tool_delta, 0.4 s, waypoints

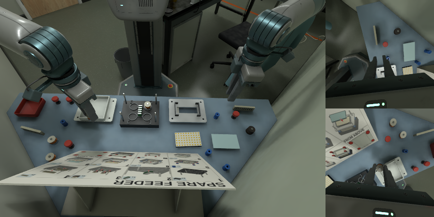R -237 478 295, 0 100 0, -79 0 61, 27. L 268 475 386, 1 100 0, -6 0 -100, 22. Base. Camera 578, 2 83 56, 100 -2 0

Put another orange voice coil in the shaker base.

R412423466499499566473 L586493535499499501500 B500500500
